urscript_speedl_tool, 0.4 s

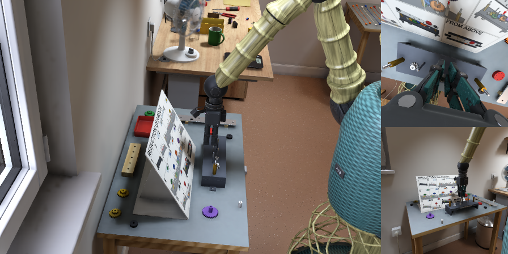R 144 1001 1424, 1 100 0, 6 0 100, 12. Camera 1123, 4 55 83, 100 -7 0

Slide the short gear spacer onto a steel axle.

speedl(in_tool([0.001, 0.001, 0.044, 0.00, 0.00, 0.00]), a=5)
rq_move(235)
